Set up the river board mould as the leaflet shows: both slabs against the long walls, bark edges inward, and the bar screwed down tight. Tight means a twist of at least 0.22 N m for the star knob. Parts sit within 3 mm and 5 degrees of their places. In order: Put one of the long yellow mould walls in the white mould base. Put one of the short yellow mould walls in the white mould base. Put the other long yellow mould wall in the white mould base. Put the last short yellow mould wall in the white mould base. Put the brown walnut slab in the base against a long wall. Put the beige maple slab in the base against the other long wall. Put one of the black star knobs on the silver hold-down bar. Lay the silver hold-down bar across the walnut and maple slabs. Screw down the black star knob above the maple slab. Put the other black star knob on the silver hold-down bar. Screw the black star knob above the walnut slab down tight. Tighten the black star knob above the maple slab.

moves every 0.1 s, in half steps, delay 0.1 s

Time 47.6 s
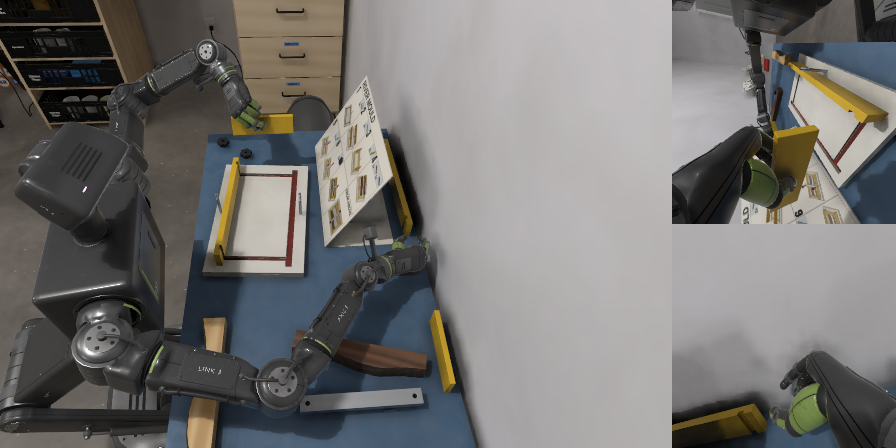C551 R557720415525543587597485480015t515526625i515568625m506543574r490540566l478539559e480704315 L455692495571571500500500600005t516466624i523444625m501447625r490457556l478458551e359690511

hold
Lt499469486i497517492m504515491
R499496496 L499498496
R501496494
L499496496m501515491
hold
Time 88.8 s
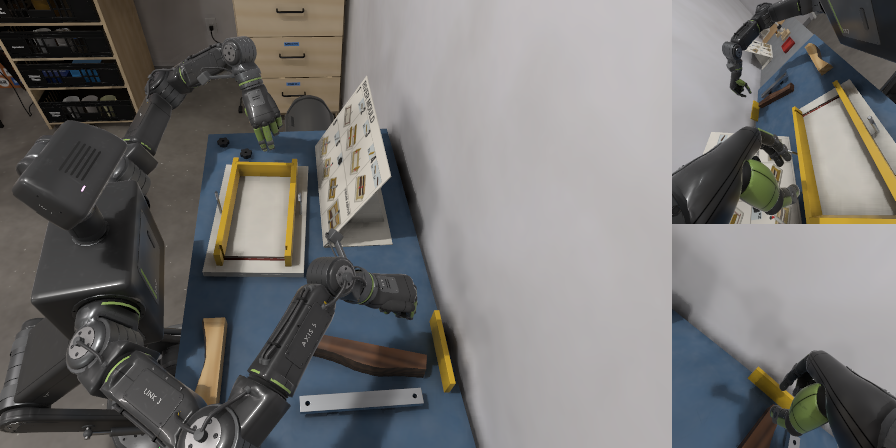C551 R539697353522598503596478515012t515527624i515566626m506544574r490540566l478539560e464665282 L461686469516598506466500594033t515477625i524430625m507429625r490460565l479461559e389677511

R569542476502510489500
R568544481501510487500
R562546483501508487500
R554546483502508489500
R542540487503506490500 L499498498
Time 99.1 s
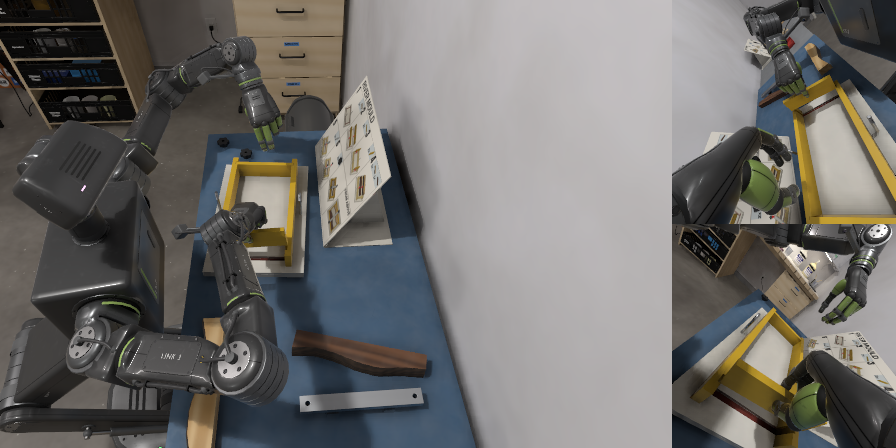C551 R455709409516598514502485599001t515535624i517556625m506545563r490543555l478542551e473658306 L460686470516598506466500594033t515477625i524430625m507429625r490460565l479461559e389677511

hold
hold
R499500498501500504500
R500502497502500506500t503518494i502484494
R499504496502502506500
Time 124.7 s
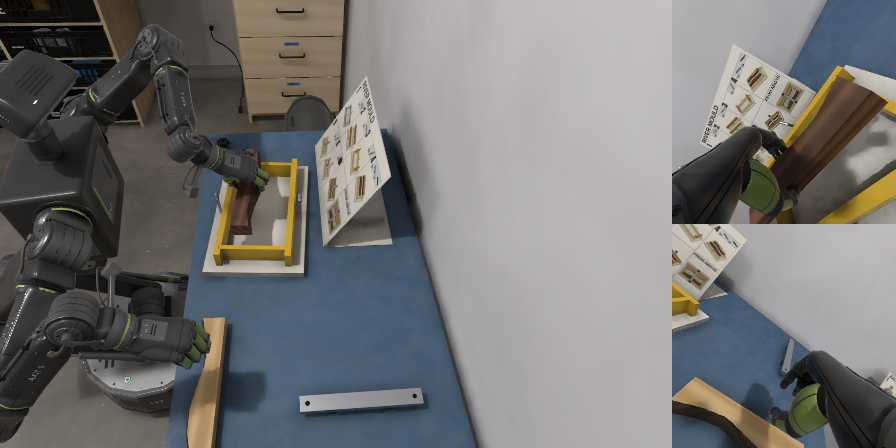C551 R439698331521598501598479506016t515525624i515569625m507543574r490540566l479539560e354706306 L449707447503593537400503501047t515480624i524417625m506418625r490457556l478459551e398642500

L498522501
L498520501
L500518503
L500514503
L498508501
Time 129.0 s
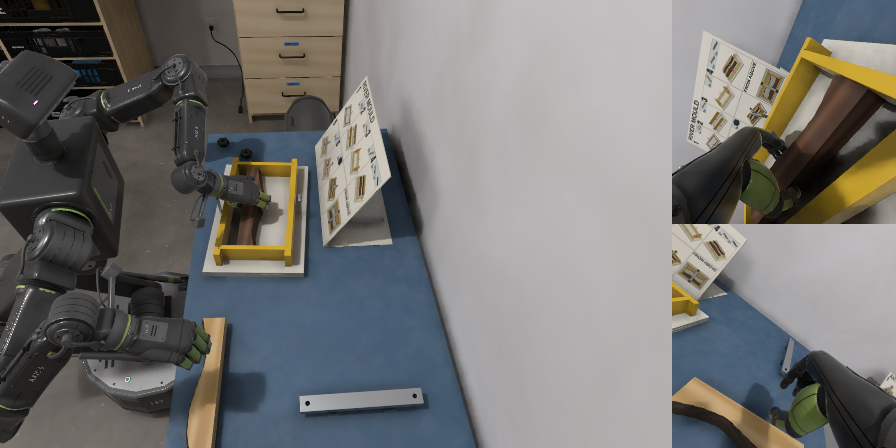C551 R439698330521598501598479505016t515525624i515569625m507543574r490540566l479539560e354706306 L449726448504589545400505500047t516479624i524417625m506418625r490457556l478459551e409660499

hold
hold
hold
L498502501t500489498i499506500m500505499
Lt501500500i500500501m500501500
Lt500502500i500498500m500498500
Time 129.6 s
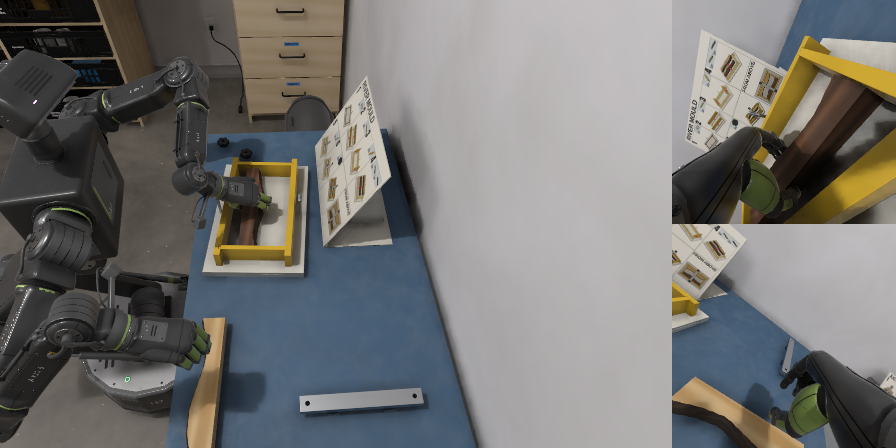C551 R439698330521598501598479506016t515525624i515569625m507543574r490540566l479539560e354706306 L449727448504589545400505500048t516479624i523416626m506417625r490457556l478459551e409661499

L500500503t501504500i500496500m500496500
Lt500505500i500496499m500496500
hold
Lt500507500i500501500m500501500r500502504l500500502
Lt499506500i500504500m500503500r500501503l500501503
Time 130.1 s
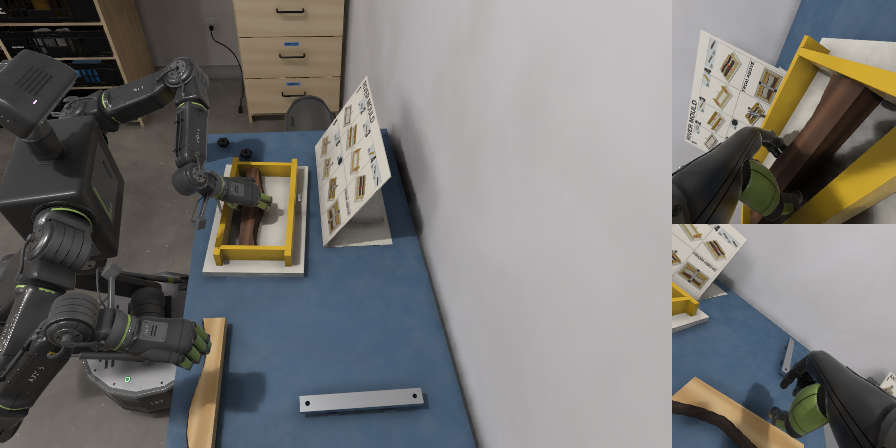C551 R439698330521598501598479506016t515525624i515569625m507543574r490540566l479539560e354706306 L449727448504589545400505500058t516485624i523411625m506413626r490457556l478459551e409661499

Lr500502507l501502506
Lr500500504
Lr500500504l500500503
Li500502500r500500502l500500502
hold
Lr500501501
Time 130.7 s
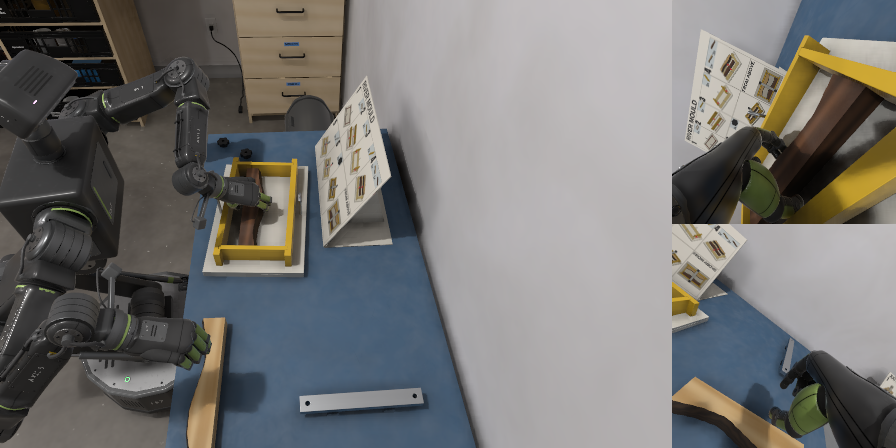C551 R439698330521598501598479506016t515525624i515569625m507543574r490540566l479539560e354706306 L449727448504589545400505500060t515490624i523415625m506415626r490459564l479460558e409661499

Lr500501501
L498498501500498503500l500500501
L501494502494496512500
L504490499487494519500i500502500
L507490500485492523500
L507490500485490523500i500501500
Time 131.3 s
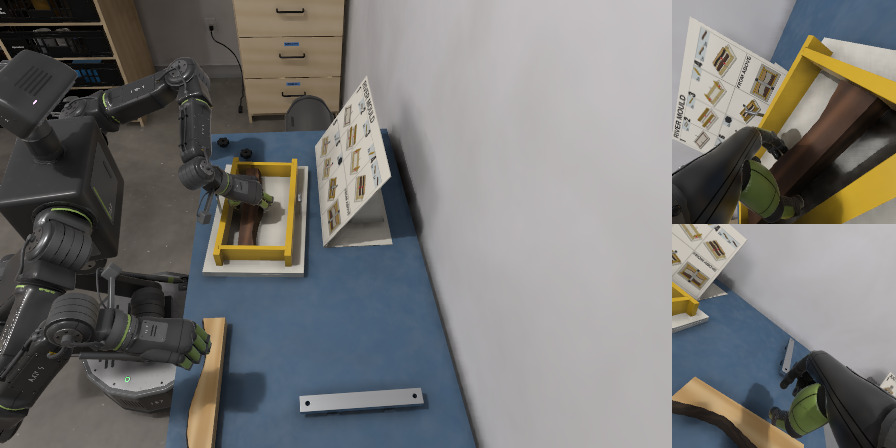C551 R439698330521598501598479506016t515525624i515569625m507543574r490540566l479539560e354706306 L449726447491592538400492496059t515490624i524416625m506415626r490460565l479461559e410662501

L507490500485490523500i500499500
L507492500485492523500i500499500r500500501
L507492500485492523500
L506492498485492523500
L504492499486492522500
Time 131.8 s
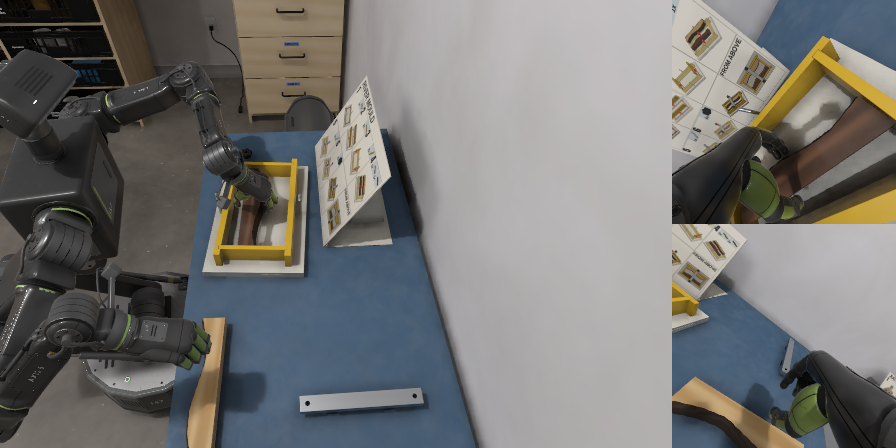C551 R439698330521598501598479506016t515525624i515569625m507543574r490540566l479539560e354706306 L451724446467592523406468490060t515490624i524416625m506415626r490460566l479461559e411667503

L506490498486490522500
L506490498485490523500
L503492498487492519500
L494496499493496510500
L487498499
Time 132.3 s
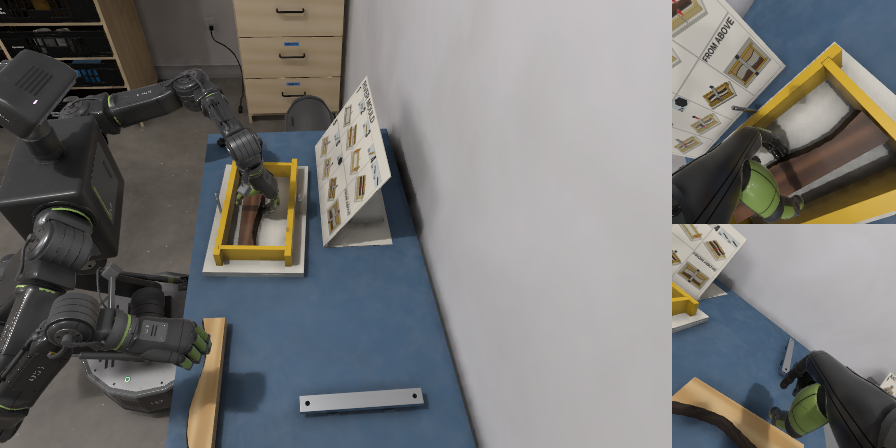C551 R439698330521598501598479506016t515525624i515569625m507543574r490540566l479539560e354706306 L451722444450586510414451488060t515490624i524416625m506415626r490460566l479461559e412671502

L483498500
L483498500
L484498502
L486498500
hold
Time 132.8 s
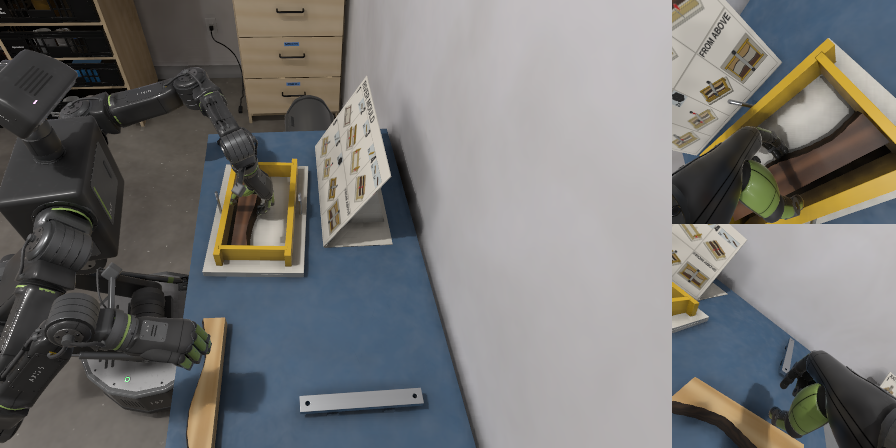C551 R439698330521598501598479506016t515525624i515569625m507543574r490540566l479539560e354706306 L447722444450586510414451488060t515490624i524416625m506415626r490460566l479461559e412670504

Lm500502499
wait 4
Lm500501500
L496500501
hold
L498498501m500501501
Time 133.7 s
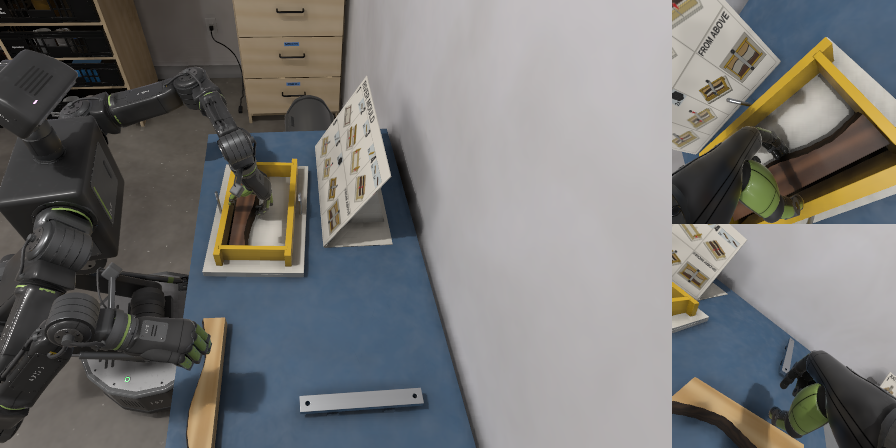C551 R439698330521598501598479506016t515525624i515569625m507543574r490540566l479539560e354706306 L446722444450586510414451488060t515490624i524416625m506416625r490460566l479461559e412670504

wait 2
L492498503m500501500
L484498502
L481498501
L486500500
L491500501
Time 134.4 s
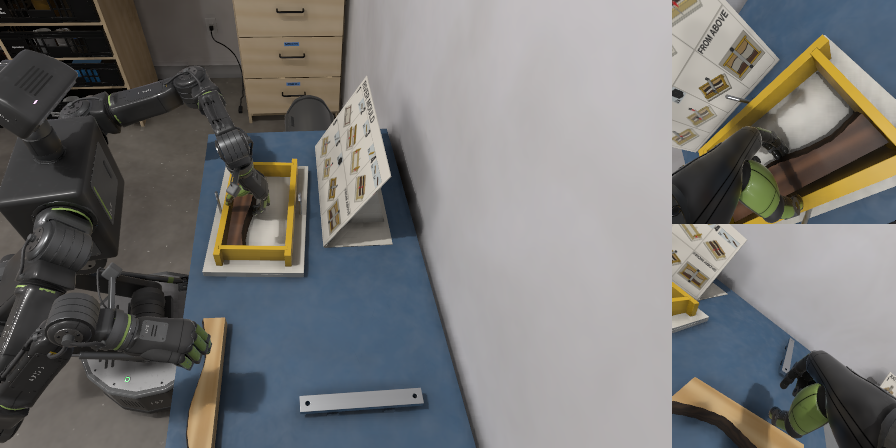C551 R439698330521598501598479506016t515525624i515569625m507543574r490540566l479539560e354706306 L444722444450586510414451488060t515490624i524416625m506416626r490460566l479461559e411670505

L491500501
hold
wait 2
Rt500498501i500503501m500500502
Rt499489502i500513502m499499513
Rt499476501i502525501m498515536
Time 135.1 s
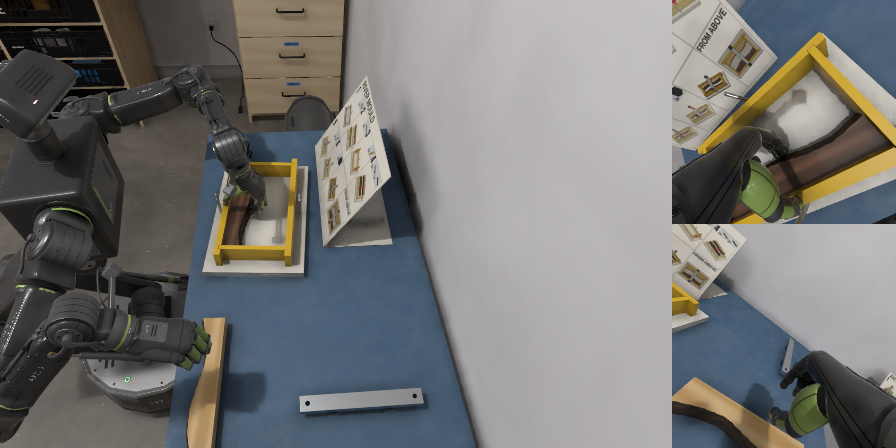C551 R439698330521598501598479506018t515524625i515570626m507543575r490540566l479539560e354706306 L443722444450586510414451488060t515490624i524416625m506415625r490460566l479461559e411670506

Rt500469499i505528499m498545547
Rt501473497i508524497m500556536 Lm500502499
Rm502545515
Rm502526502
Rm501512499
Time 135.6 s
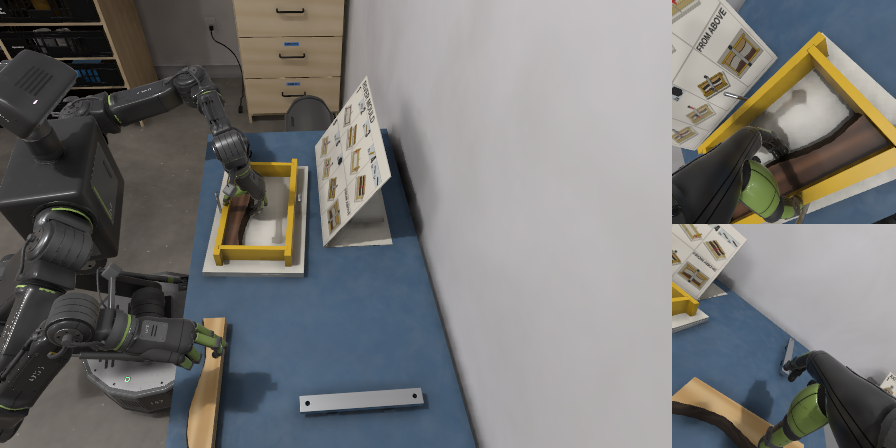C551 R439698330521598501598479506094t515490624i522604625m505594626r490540566l479539560e354706306 L443722444450586510414451488060t515490624i524416625m506415625r490460566l479461559e411670506

Rt500501501i500498501m500497500
R499504498t500511501i500488501m500488500 L506484501
R499510496500500503500t500512501m500487500 L517466503
R501518494t500512501i500490500m500495500 L516444506
R501526492501500504500i500497500m500498500 L508424511m500499501e489460488
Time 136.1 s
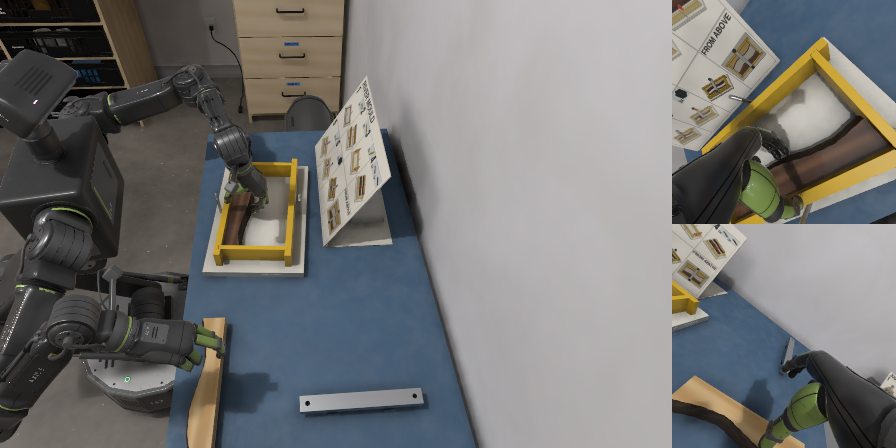C551 R439699330520598501598480506084t515495624i523595626m506594625r490540566l479539560e353707306 L445718444450586509414451488059t515490624i524416625m506417625r490460566l479461559e411669505

R499528491499500506500t500496500i500501500m500498500 L506424525499496496500
R500528493499500506500t499491498i501500500m500499500 L509440543498492487500
R501528494t500500499i500499500 L509460565499490481500
R500528493499500506500t500501499 L505476583499488481500
R501528492499502506500t500503500 L504486591499486481500
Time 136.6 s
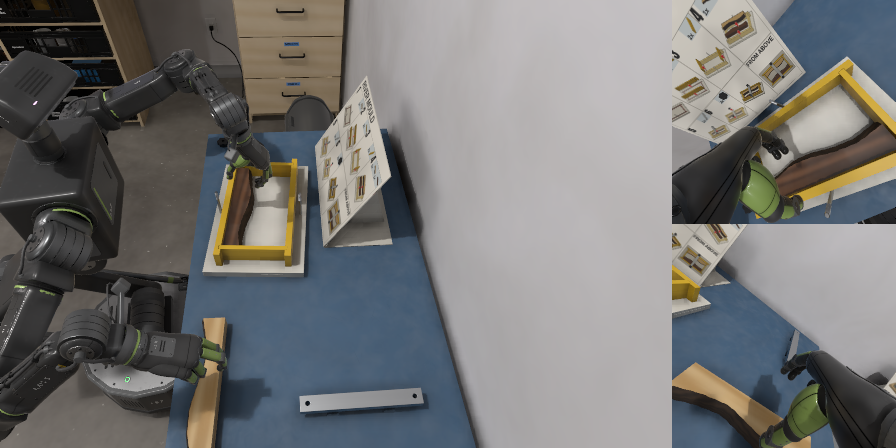C551 R439708327516599501599484506080t515496625i524592626m506591625r490540566l479539560e350708307 L448702453457590507411458484059t515490624i524416625m506416625r490460566l479461559e406660511

R503530493499502506500t500503500 L502490589499488481500e461494577
R502530496499500506500t500506501i500498500m500497500r500500499l500500499 L501492590500490483500
R500530497t500499500i500501500m501500500l500500499 L499492592500490483500
R499530498500500503500t500502500i500499500m500498500l500500499e493510505 L495496592499488481500
R500530500501500504500t500497499i500501500m500502500r500500501l500500501 L489496591499486481500
